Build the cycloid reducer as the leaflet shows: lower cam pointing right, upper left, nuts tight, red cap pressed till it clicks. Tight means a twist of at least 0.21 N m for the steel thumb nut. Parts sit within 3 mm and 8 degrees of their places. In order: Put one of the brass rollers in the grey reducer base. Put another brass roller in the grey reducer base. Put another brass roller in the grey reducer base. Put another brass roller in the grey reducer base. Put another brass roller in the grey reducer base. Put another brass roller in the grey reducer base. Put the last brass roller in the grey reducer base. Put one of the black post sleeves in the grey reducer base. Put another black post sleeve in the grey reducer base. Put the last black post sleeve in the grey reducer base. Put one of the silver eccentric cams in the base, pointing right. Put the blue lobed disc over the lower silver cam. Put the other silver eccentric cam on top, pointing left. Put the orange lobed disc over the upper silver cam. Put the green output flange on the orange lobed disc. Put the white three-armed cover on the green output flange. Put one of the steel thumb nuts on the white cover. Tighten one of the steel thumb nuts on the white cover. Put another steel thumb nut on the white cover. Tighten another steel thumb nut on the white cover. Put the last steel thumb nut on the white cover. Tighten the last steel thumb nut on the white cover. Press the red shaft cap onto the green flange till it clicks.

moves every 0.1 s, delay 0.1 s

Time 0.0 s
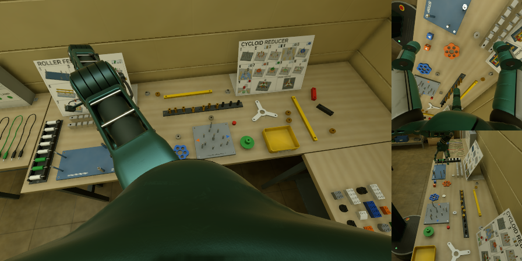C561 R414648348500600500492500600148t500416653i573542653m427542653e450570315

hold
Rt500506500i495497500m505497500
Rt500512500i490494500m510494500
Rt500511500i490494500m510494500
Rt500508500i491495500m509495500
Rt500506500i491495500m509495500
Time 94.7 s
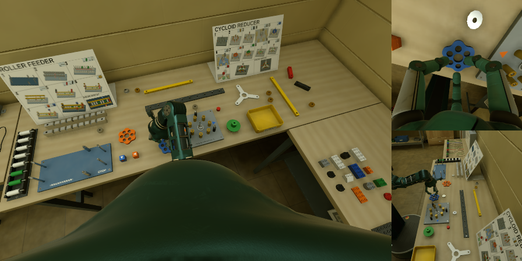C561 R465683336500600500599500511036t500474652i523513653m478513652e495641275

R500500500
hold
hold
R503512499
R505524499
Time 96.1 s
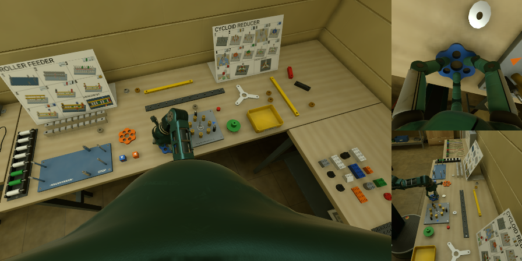C561 R467694336500600500599500511032t500476653i521512653m479512653e496641273

Rt500513494i482490491m517490491
Rt500521489i472484483m527484483
Rt500523488i470483480m530483481
Rt500521489i473484482m527485483
Rt500516492
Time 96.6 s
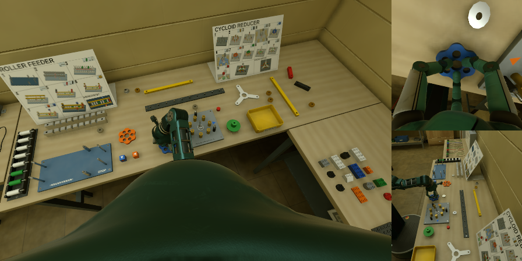C561 R467693336500600500599500511023t500482649i518510651m482510651e496641273

Rt500517491i473484482m527484482
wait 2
R500499500
R500492500
R501478501500502500500
R504465502500504500500
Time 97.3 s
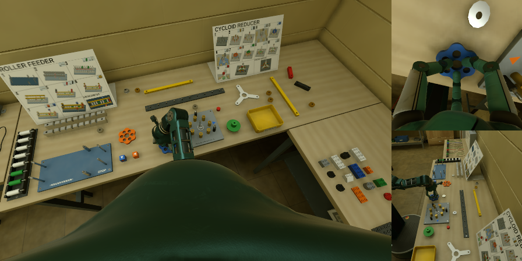C561 R467692336500600500599500511023t500482650i518510651m482510651e496641273

R512455507500507500500
R521451512500510500500
R533458520500511500500
R544471527499510500500
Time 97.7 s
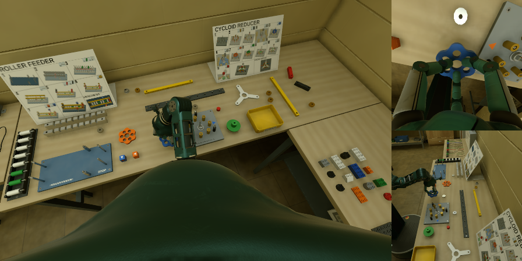C561 R472675338500600501600500502023t500482650i518510651m482510651e497640277

R551485530499509500500
R553495531500509500500
R551501530500509499500
R546504528500509499500
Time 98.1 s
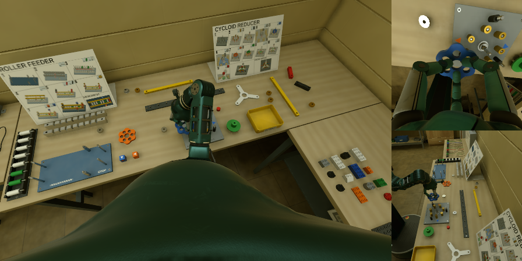C561 R492667350499600500599501487023t500482650i518510651m482510651e504635288

R533507520500507499500
R520508512
R509506506
R504503503
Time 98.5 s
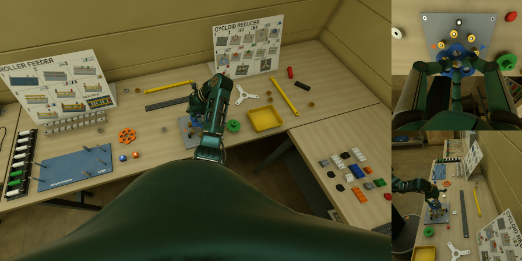C561 R507669359500600499598500478023t500482650i518510651m482510651e511630294

R501501501501501500500
hold
hold
hold
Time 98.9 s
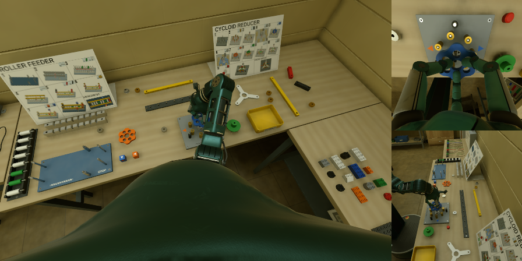C561 R508670360500600500597500477023t500482650i518510651m482510651e511630294

hold
R500505499
R500510499
R501515499
R500517500
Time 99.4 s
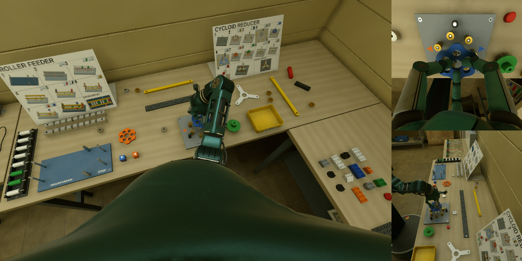C561 R508672360500600500597500477023t500482650i518510651m482510651e511631293

R500519500
R500518500
R500515500
R500511500
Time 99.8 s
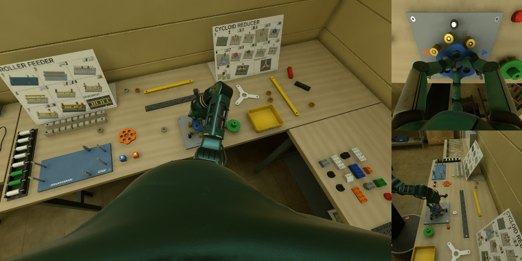C561 R508680360500600500597500477023t500482650i518510651m482510651e511632292

hold
hold
hold
R500507500
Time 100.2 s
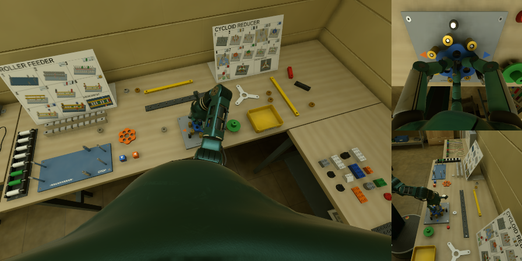C561 R508683360500600500597500477023t500482650i518510651m482510651e511632292

R500513500
R500514499
R500511500
R500506500
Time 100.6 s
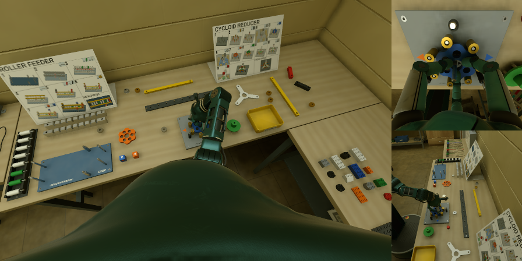C561 R508687360500600500597500477023t500482650i518510651m482510651e511632291

hold
hold
Rt500515492i475485484m525486484
Rt500507497i485492492m514492492
Rt500497502i498499500m502499500
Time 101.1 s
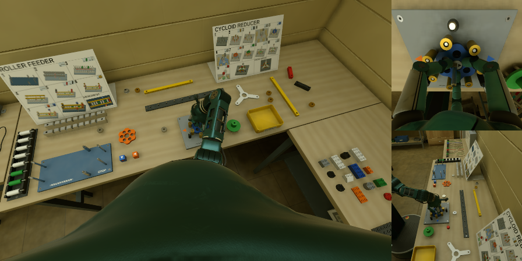C561 R508689360500600500597500477023t500482650i518510651m482510651e511632291

Rt500493503i503502501m497502501
Rt500492503i504502501m496502502
R500500500t500493502i505503501m496503501
R500493500t500498501i502501501m498501501
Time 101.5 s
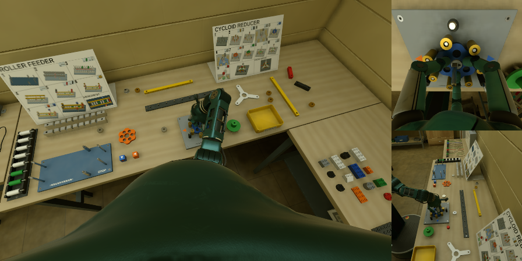C561 R508688360500600500597500477031t500475653i520512652m479512652e511632291

R500481500t500501500
R500468500i499500500
R499459499500499500500
R487462493500498500500
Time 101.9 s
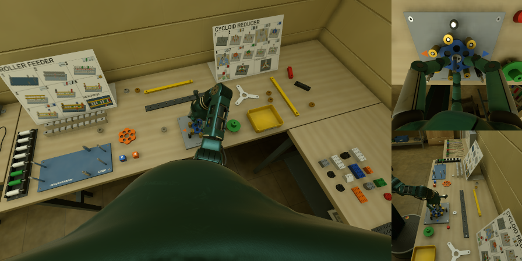C561 R508679360500600500597500477034t500475653i522513653m478513653e511632292

R466475483500496500500
R450488474499494499500t500498500i502501500m499501500
R444495470499492499500
R442498470499491500500
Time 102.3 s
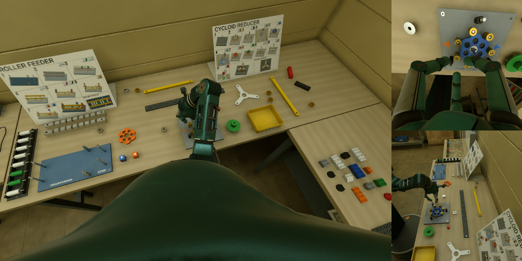C561 R493669352501600501599499484035t500474653i522513653m478513653e505634288

R443500470499492501500
R444501470500492501500
R444502470500491501500
R445505471499491501500
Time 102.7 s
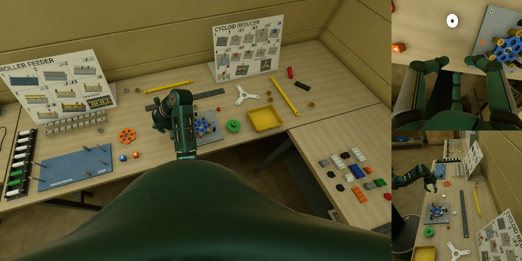C561 R469669339501600501600499497037t500473653i523513653m477513653e496639280

R447508473499492501500
R457512478500494501500
R472514485500496501500
R486512492
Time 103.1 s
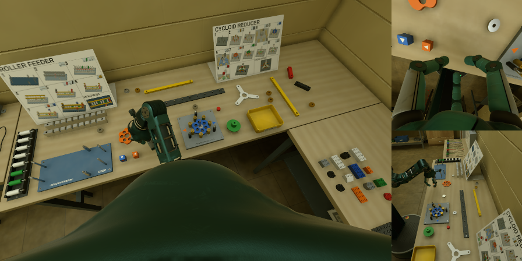C561 R449673329501600500600499507037t500473653i523513653m477513653e490640274

R495507497
hold
hold
hold
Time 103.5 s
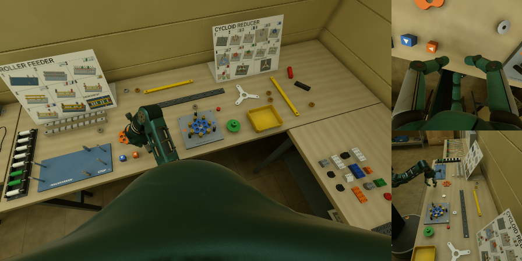C561 R446676327500600500600500508037t500473653i523513653m477513653e489641272

B503500501
B510500503
B521500506
R500501503 B533500509
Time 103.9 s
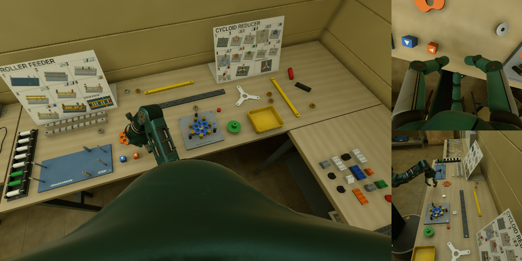C561 R446675328500600500600500508037t500473653i523513653m477513653e489641273

B544500512
B552501515
B559501518
B564501518
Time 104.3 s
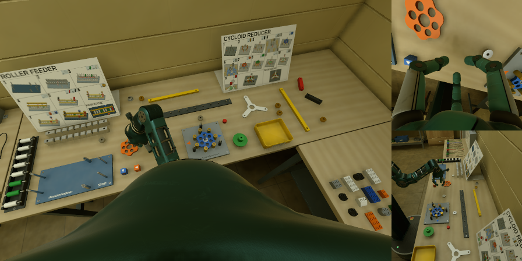C561 R446676328500600500600500508037t500473653i523513653m477513653e489641269

B567501518
B568501519
B568501519
B564501518
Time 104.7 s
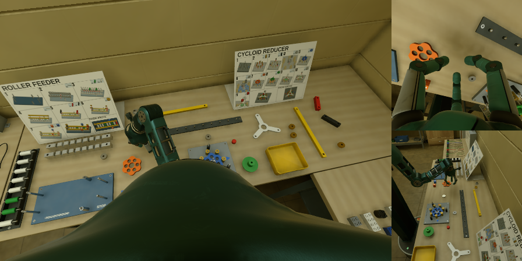C561 R446676327500600500600500508037t500473653i523513653m477513653e489641269

B558501517
B551501514
B542501511
B532501508
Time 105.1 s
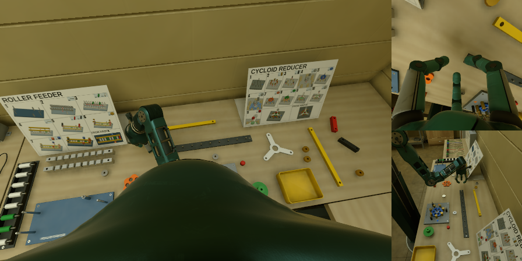C562 R446676327500600500600500508037t500473653i523513653m477513653e489641269

B520500505
B509500501
hold
hold
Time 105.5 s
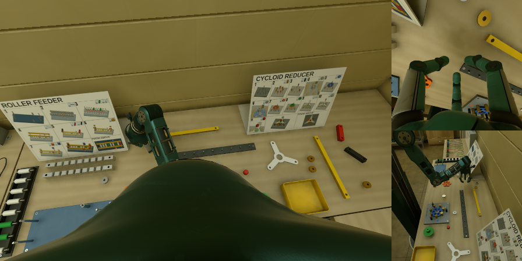C562 R447676327500600500600500508037t500473653i523513653m477513653e489641271

hold
hold
hold
R496503511
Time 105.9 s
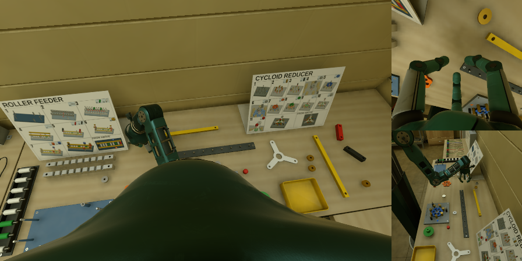C561 R446676328500600500600500508037t500473653i523513653m477513653e489641272

R491505521
R486508533500501500500
R482510542
R480511546500501500500
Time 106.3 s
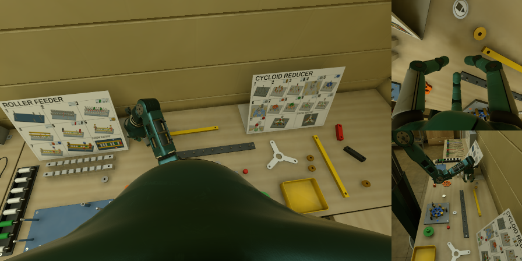C561 R442678338500600500600500507037t500473653i523513653m477513653e486638279

R481511543
R485509531
R490505519
R495503509
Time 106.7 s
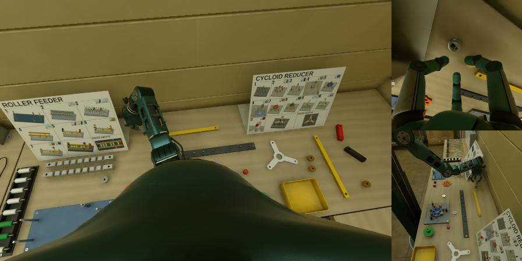C561 R435683353501600499600500507037t500473653i523513653m477513653e480628294

R498501504
R499501502
hold
hold
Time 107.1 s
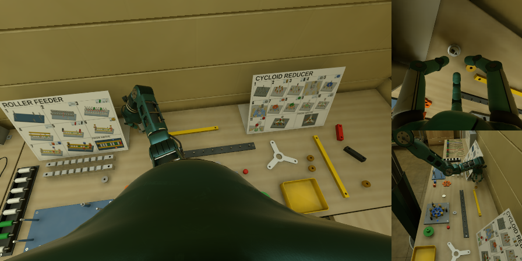C561 R434683355500600500600500507037t500473653i523513653m477513653e478626296

hold
R496507502
R491515505
R490520505
R493520504t500504500i497498500m503498500
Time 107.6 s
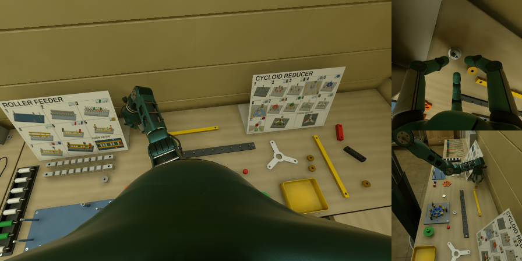C561 R432686357500600500600500507037t500473653i523513653m477513653e477624298

R497516502t500506500i495497500m505497500
R499510501t500506500i495497500m505497500
Rt500506500i495497500m506497500
R500501500t500506500i495497500m506497500
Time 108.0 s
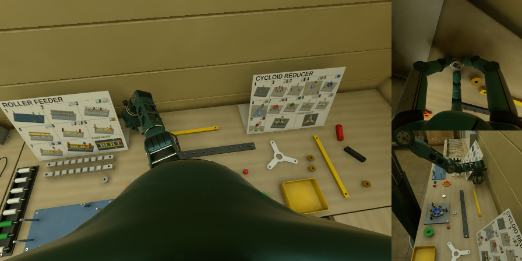C561 R430693357500600500600500507027t500479653i519511653m481511653e475621300

Rt500504499i499499499m502499499
R501500500500501500500t500506496i491495495m509495495
Rt500512493i484491490m517491490
Rt500516491i478488487m522488486
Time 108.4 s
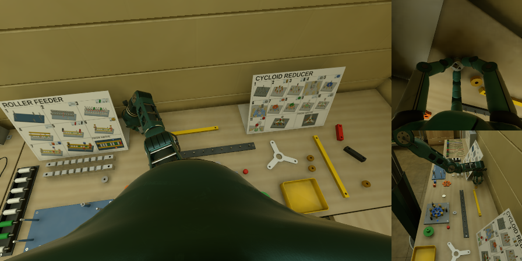C561 R430694357500600500600500506022t500482653i518510653m483510653e475622300

R500500500i479488488m521488487
Rt500515493
hold
R499497501
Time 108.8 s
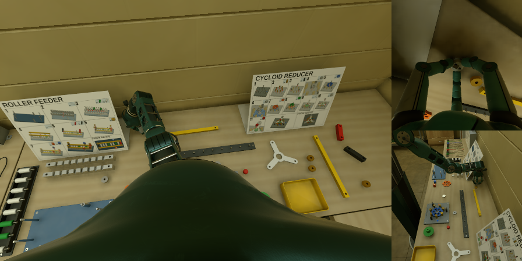C561 R431694357500600500600500506020t500483652i517510652m484509652e475622300

R500492501501500500500
R503485501502500501500
R507480500503499502500
R515477498505497503500
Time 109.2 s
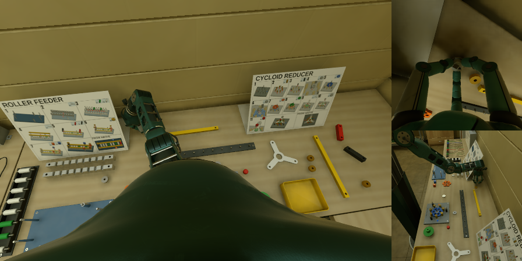C561 R431690358499600501600500506020t500483652i517510652m484509652e476623299

R523477495507495504500
R530476494510494504500
R533476496513491504500
R529478503519481503500
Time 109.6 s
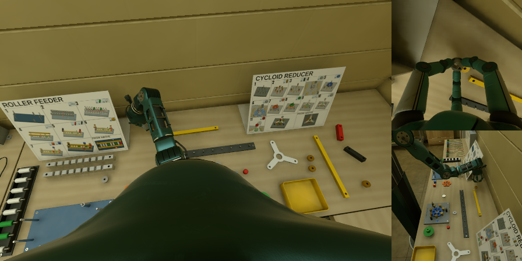C561 R439680357494599512599505512020t500483652i517510652m484509652e484631291

R523479512524471500500
R521479517528465494500
R523478517530463489500
R526474517533465484500
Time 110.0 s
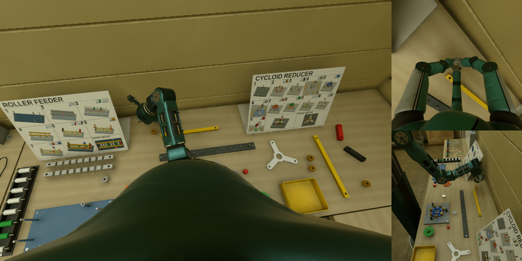C561 R450670361484590540587495548020t500483652i517510652m484509652e490636286

R528470517535467481500
R533472511532470475500
R537475504527472469500
R541477500525476464500
